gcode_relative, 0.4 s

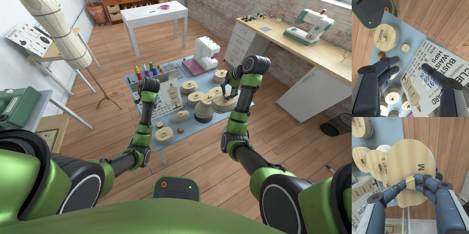R 607 -244 395, -6 -3 -100, -85 -53 7, 12, tips 0 -14 144, 12 14 146, -12 15 146. L 567 224 292, 1 0 -100, 57 82 0, 45, tips 0 32 145, 12 -30 147, -12 -30 146. Base. Camera 104 6 926, 52 5 -85, 9 -100 0

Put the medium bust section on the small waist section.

T1 G91 G1 X15.8 Y8.6 Z2.6 A0.0 B0.0 C0.0 S0.1
T2 G91 G1 X0.0 Y0.0 Z0.0 A0.0 B0.0 C0.0 S45.2
